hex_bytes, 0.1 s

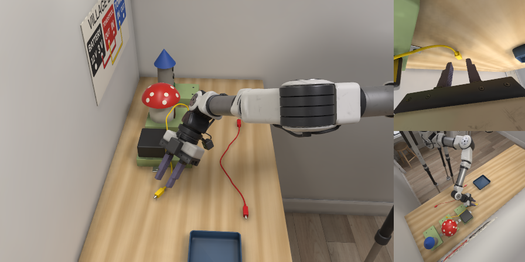R -87 720 686, -47 73 -50, 73 1 -68, 32. Base. Camera 763, 0 63 78, 100 0 0

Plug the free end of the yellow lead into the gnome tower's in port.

81F80B8797FB8167DEBAB800800800
